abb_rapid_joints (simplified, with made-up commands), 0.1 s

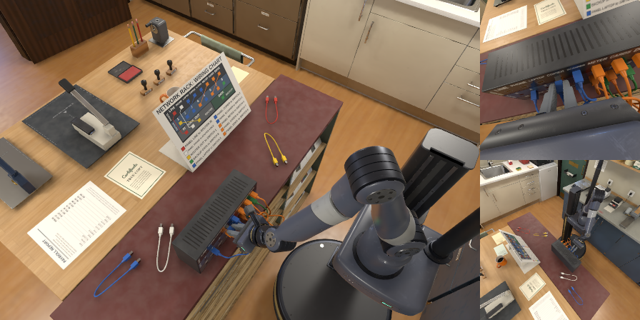R joints 51 35 113 77 -27 133, 276 -421 998, 1 -72 -70, -100 -1 0, 15. Torso joints 583. Base. Camera 619 -158 2005, -47 -33 -82, -58 82 0
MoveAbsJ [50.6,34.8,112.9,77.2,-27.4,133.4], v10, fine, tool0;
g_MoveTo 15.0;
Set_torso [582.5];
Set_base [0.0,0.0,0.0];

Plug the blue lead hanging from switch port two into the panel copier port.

MoveAbsJ [50.8,35.0,112.5,77.3,-27.2,133.1], v20, fine, tool0;
g_MoveTo 0.0;
Set_base [0.2,0.0,0.0];
